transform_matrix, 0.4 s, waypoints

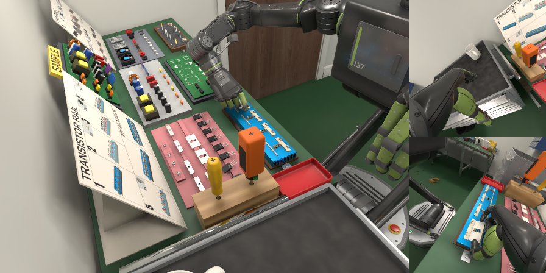R 382 -233 834, -30 3 -95, 9 100 1, 32, tips 16 15 108, 16 79 108, 6 45 64, -10 42 57, -21 41 52. L 457 288 1124, 0 0 -100, -100 0 0, 96, tips 15 12 123, 21 -106 124, 4 -106 125, -13 -107 122, -28 -104 102. Base. Camera 814 425 1431, -30 -67 -68, -87 49 -10
right matrix: -0.949 0.088 -0.302 0.382 0.083 0.996 0.032 -0.233 0.303 0.005 -0.953 0.834; gripper: 0.032; thumb: 0.016 0.015 0.108; index: 0.016 0.079 0.108; middle: 0.006 0.045 0.064; ring: -0.010 0.042 0.057; little: -0.021 0.041 0.052
left matrix: 0.001 -1.000 -0.002 0.457 -1.000 -0.001 -0.001 0.288 0.001 0.002 -1.000 1.124; gripper: 0.096; thumb: 0.015 0.012 0.123; index: 0.021 -0.106 0.124; middle: 0.004 -0.106 0.125; ring: -0.013 -0.107 0.122; little: -0.028 -0.104 0.102
base: 0.000 0.000 0.000

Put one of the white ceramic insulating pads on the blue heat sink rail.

right matrix: -0.949 0.088 -0.304 0.383 0.084 0.996 0.029 -0.233 0.305 0.002 -0.952 0.837; gripper: 0.017; thumb: 0.014 0.020 0.108; index: 0.017 0.074 0.107
left matrix: 0.001 -1.000 -0.001 0.457 -1.000 -0.001 -0.001 0.288 0.001 0.001 -1.000 1.124
base: 0.000 0.001 -0.001
